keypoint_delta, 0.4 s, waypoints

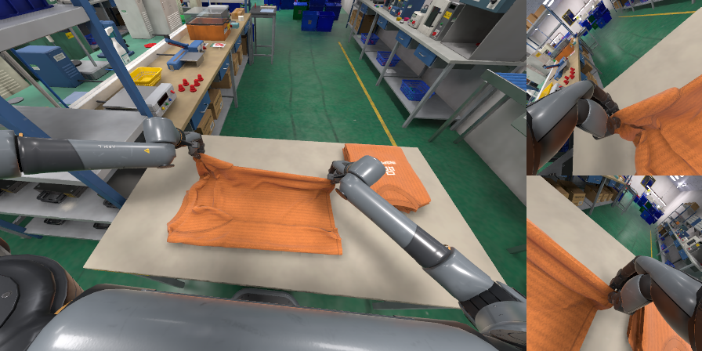R 282 575 420, -1 100 1, 8 -1 100, 0, tips 18 43 120, 24 57 124, 6 55 124, -13 50 121. L -255 500 491, -1 100 0, -12 0 -99, 0, tips 17 -42 121, 25 -58 125, 6 -57 124, -13 -52 121. Base. Head 5 52. Camera 662, 0 79 61, 100 0 0

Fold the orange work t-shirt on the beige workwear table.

R498503477502500494502501494t502519491i499484493m500492496r500500500 L499502448499499495500499504t503480490i499516493m500507497r500499500 B500500500 E499500
